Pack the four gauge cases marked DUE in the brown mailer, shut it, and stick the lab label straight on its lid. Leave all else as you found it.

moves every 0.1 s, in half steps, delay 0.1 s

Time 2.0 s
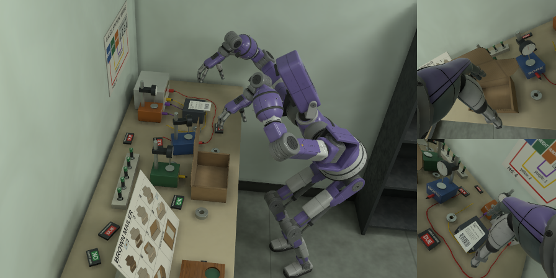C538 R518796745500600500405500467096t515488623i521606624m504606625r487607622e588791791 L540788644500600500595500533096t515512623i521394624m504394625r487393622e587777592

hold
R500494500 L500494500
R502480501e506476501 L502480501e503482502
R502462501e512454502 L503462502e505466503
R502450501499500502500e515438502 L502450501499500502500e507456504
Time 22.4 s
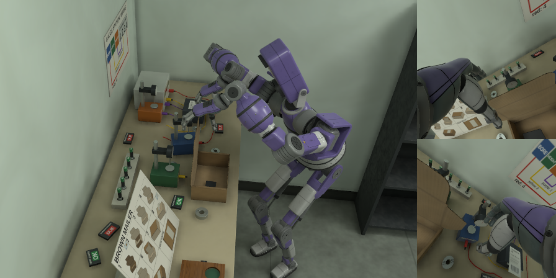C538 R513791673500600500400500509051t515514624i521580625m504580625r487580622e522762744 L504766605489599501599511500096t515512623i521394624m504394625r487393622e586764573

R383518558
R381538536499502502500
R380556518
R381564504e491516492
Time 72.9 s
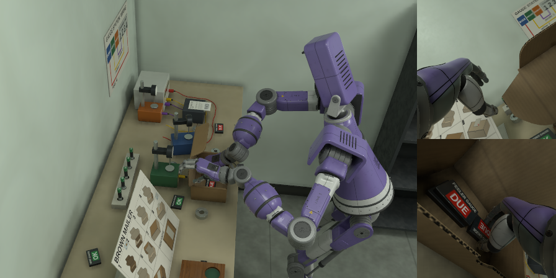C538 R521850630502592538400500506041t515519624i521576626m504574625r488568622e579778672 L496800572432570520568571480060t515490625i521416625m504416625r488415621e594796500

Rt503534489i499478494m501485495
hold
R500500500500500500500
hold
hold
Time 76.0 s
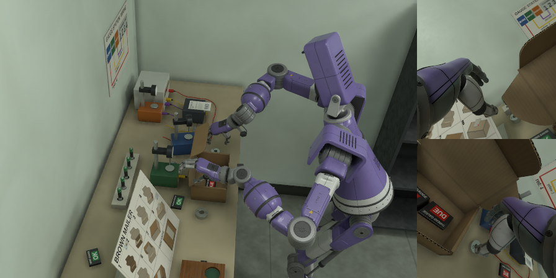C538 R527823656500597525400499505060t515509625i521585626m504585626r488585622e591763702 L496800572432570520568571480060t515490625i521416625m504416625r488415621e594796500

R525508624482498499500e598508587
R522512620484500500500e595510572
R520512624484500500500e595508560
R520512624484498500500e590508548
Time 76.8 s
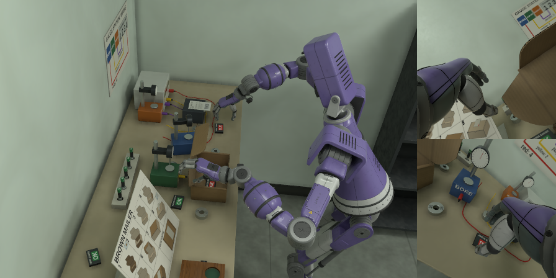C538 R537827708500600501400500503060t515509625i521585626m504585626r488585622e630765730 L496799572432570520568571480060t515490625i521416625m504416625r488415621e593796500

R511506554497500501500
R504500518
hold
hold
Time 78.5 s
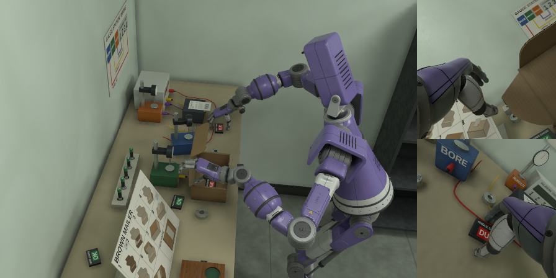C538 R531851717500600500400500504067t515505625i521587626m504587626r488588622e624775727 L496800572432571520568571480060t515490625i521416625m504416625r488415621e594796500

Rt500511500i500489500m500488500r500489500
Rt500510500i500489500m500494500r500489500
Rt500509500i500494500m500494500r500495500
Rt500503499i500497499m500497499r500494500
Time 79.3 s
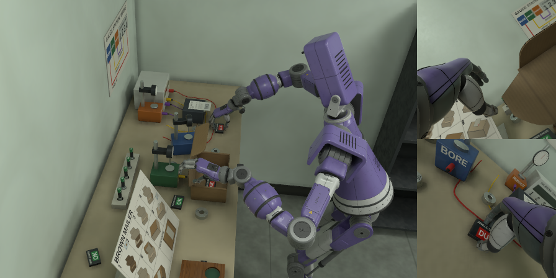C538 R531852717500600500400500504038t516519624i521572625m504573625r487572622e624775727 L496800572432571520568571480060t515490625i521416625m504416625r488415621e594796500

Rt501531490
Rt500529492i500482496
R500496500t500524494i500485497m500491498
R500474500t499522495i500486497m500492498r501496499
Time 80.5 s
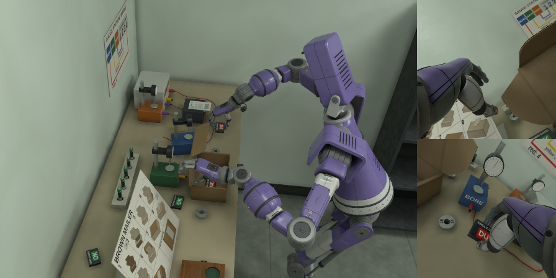C538 R530830689500600500400500505039t515518624i521572625m504572625r488573622e619767726 L496800572432571520568571480060t515490625i521416625m504416625r488415621e594797500

R498476384t500522495i500488497m500493498r500497499e442490465
R497482383500500500500e438490459
R496488381e434496449
R495492382e434500442
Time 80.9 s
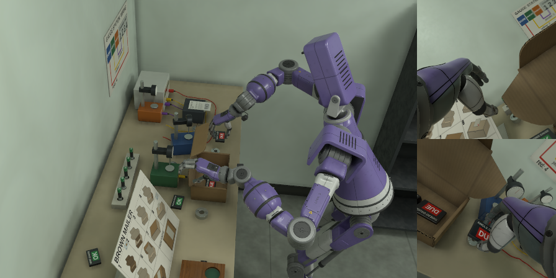C538 R529826667501600500400501506039t515518624i521572625m504572625r487572621e607765718 L496800572432571520568571480060t515490625i521416625m504416625r488415621e593796500

R492496379e429502430
R487506380500502500500e429508419
R480518388e437516416
R473550416499500502500e452532425
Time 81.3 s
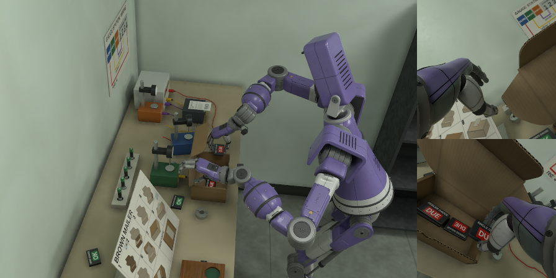C538 R527826638501600500400501507039t515518624i521572625m504572625r487572621e592766704 L496800572432571520568571480060t515490625i521416625m504416625r488415621e593796500

R470580451e471548445
R480584482e488548468
R493572496e497540485
R499552502
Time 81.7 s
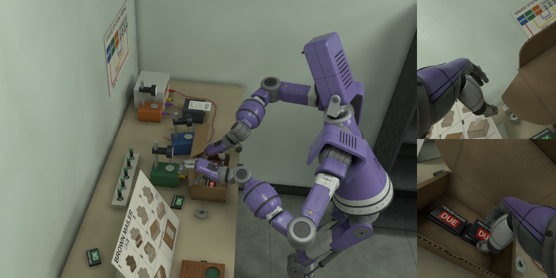C538 R522841629501600500400501507039t515518624i521572625m504572625r487572621e585774691 L496800572432571520568571480060t515490625i521416625m504416625r488415621e594796500

R502540501
R502522501
hold
R499500502
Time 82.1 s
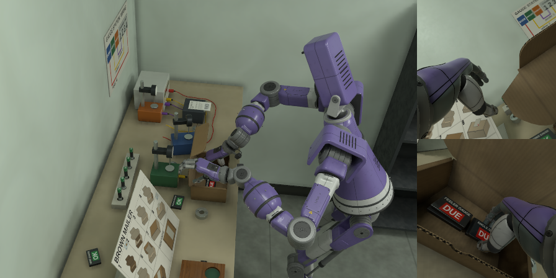C538 R522848629500600500400500507039t515518624i521572625m504572625r487572621e585779690 L496800572432571520568571480060t515490625i521416625m504416625r488415621e594796500

hold
Rt500516497i500491499m501495499r500498500
R500500500t500506500i500497500m500498500r500499500
Rt500499500i500501500m500501500r500501500
Rt500499500r500501500
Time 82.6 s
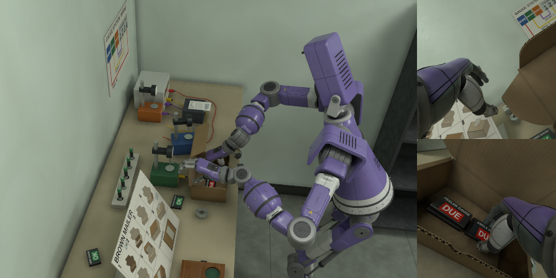C538 R522848629500600500400500507040t515518624i521572626m504572626r487572622e586780690 L496800572432571520568571480060t515490625i521416625m504416625r488415621e594796500

Rt500499500i500502500m500502500r500502500
Rt500498500i500502500m500503500r500503500
Rt500495500i500506500m500507500r500507500
Rt500494500i500508500m500508500r500508500
Rt500497500
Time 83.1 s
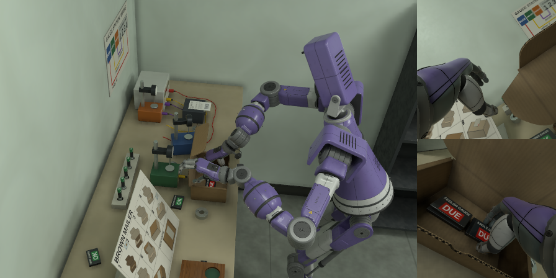C538 R522848629500600500400500507048t515514625i521576626m504577626r487577622e586780690 L496800572432571520568571480060t515490625i521416625m504416625r488415621e594796500

hold
R500496500
R500474500
R499446502501500503500
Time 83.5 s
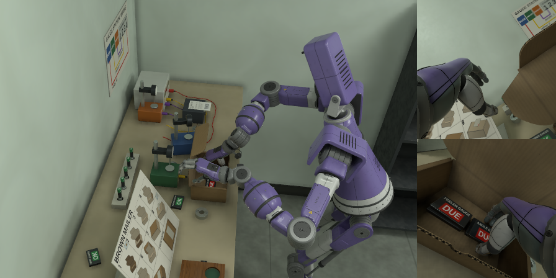C538 R522847629500600500400500507057t515511625i521582626m504583626r487582622e586779690 L496800572432571520568571480060t515490625i521416625m504416625r488415621e594796500

R502416513503498515500e508456527
R506398526503496531500e521450548
R509404549502492542500
R510424568500490548500
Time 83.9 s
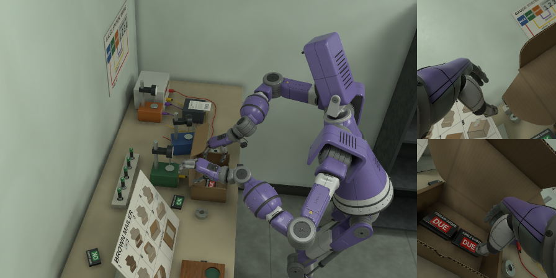C538 R522829633484599501401484504057t515511625i521582626m504583626r487582622e588771696 L496800572432570520568571480060t515490625i521416625m504416625r488415621e594796500

R507436582500490553500
R504446587500490553500e586512585
R496450585498490552500e589516575
R485450583497488554500e586524560 L497502501
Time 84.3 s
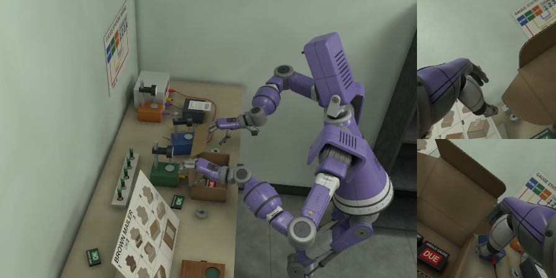C538 R522814650449586499414449498057t515511625i521582626m504583626r487582622e603771714 L496800572432571520568571480060t515490625i521416625m504416625r488415621e594796500

R465446579496488553500 L493512505
R446448573497488551500 L484522507
R427470553497492542500 L479528509
R418498532497494530500e480548478 L477528508
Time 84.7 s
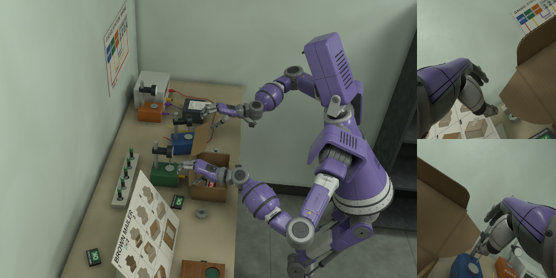C538 R512802665421561491439421493057t515511625i521582626m504583626r487583622e617776723 L494803573432571520568571480060t515490625i521416625m504416625r488415621e593798502

R428522510497496517500e465538469 L480526507
R445530499 L483522506
R472522496 L491514504
R490510497
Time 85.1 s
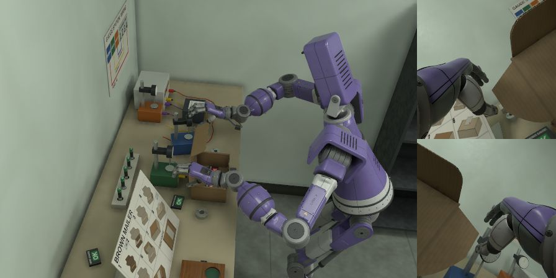C538 R498805667416553488448415493057t515511625i521582626m504583626r487582622e611784718 L490808575432571520568571480060t515490625i521416625m504416625r488415621e591803506

hold
R500502500
R498502499t500498500i500502500m500502500r500502500 L497500501
R491500495 L490500506
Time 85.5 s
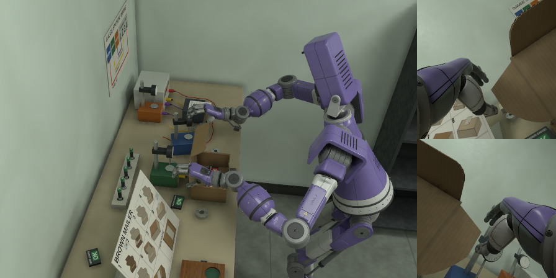C538 R498806667416553489448415493057t515511625i521582626m504583626r487583622e611785717 L490808575432571520568571480060t515490625i521416625m504416625r488415621e591804506

R487500490r500502500 L482498513
R495500488 L484498516
R506500490 L494498515
R518498489501502498500 L509498512
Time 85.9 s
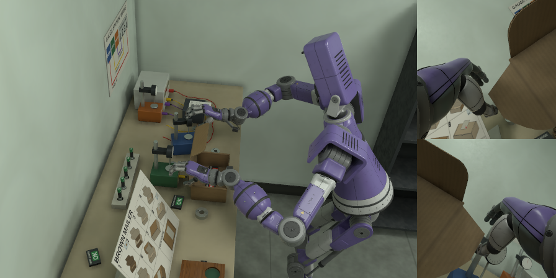C538 R496806665416553489448415493060t515509625i521584626m504584626r487585622e609786716 L487808577432571520568571480060t515490625i521416625m504416625r488415621e588805509

R525498489500506496500 L520498509500498500500
R527498485499510493500 L528498507500494500500
R527502481500514488500t503501500 L533498507500490500500
R526502473500516484500t505501500 L537498512500486500500
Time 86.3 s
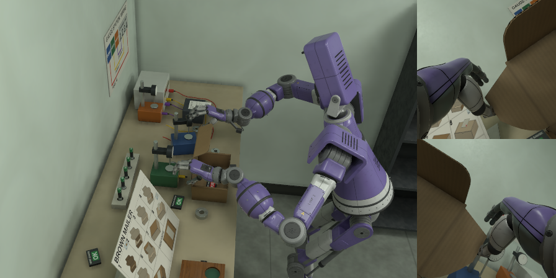C538 R500805663417555492445417495061t511508624i521584626m504584626r487585622e610785717 L490808578432571518568571481060t512491624i521416625m504416625r488415621e589806510

R527504469499518481500t507502500e476478489 L538500519503484499500t506499500
R524504465499516481500t511502501 L536500522503482499500t510499500
R519504462499514481500t513502501 L535500527503482499500t512499500e496534537
R509504468496510479500t512501501 L531500531501484498500t512500501
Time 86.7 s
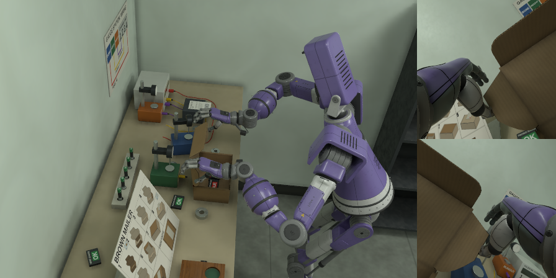C538 R507806658425566503434425503060t511510624i521584626m504584626r487585622e606781715 L499807581430571510570571490060t511491624i521416625m504416625r488415621e591812513

R502500471492508477500 L524500532502488497500t509500501
R497498480487508474500 L513500526505490487500t507499501
R494498485484508471500t503500500 L504498518510490474500t504499500
R491498492484506468500t501500500 L498496512512492466500t502500500
